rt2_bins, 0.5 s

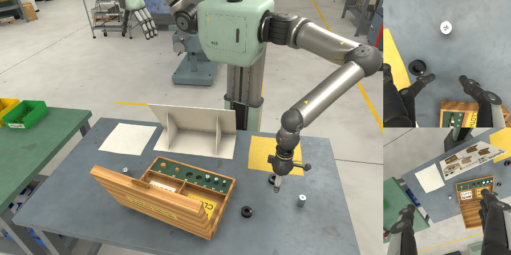R 417 -248 608, 0 0 -100, 0 100 0, 126, tips 0 -75 145, 23 74 147, 0 74 147, -23 74 147. L 443 404 104, -1 0 -100, 99 14 -1, 47, tips 0 33 145, 23 -103 129, 0 -31 146, -23 -102 129. Base. Camera 1169 538 919, -64 -47 -61, -55 83 -7

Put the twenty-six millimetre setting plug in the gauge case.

0 128 129 128 128 128 128 0 128 128 128 128 128 128 128 128 128 128 128 128 108 198 121 128 126 128 155 128 129 128 128 128 128 128 127 128 128 128 128 128 128 128
